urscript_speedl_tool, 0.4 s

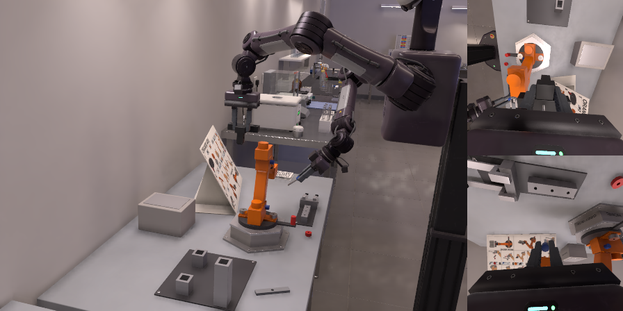R 285 562 1592, -66 74 13, -9 9 -99, 15. L 39 334 1441, 1 100 5, -96 0 28, 35. Base. Camera 1525, 1 29 96, 100 -4 0

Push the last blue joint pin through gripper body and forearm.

speedl(in_tool([-0.020, 0.005, 0.001, 0.05, -0.32, 0.08]), a=5) # right
rq_move(255) # right
speedl(in_tool([-0.123, -0.033, 0.011, 0.00, 0.00, 0.00]), a=5) # left
rq_move(255) # left
set_base([0.000, 0.000, 0.000])
